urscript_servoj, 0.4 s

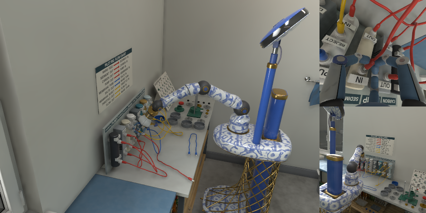R joints -23 55 11 60 -31 34 -45, 736 319 216, 57 13 -81, -7 99 11, 8, tips 0 -15 133, 8 8 131, -4 9 132. Torso joints 593. Base. Camera 175 1807 1158, 23 -87 -43, -96 -27 2
servoj([-0.3985, 0.9596, 0.1917, 1.0390, -0.5366, 0.5993, -0.7885])
rq_move(241)
set_thumb([0.000, -0.015, 0.133])
set_index([0.008, 0.008, 0.131])
set_middle([-0.004, 0.009, 0.132])
set_torso([0.593])
set_base([0.000, 0.000, 0.0000])

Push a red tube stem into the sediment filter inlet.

servoj([-0.3796, 0.9844, 0.2282, 0.9395, -0.4953, 0.6876, -0.8135])
rq_move(227)
set_thumb([0.000, 0.010, 0.112])
set_index([-0.017, -0.010, 0.102])
set_middle([0.019, -0.010, 0.102])
set_base([0.000, 0.000, -0.0001])
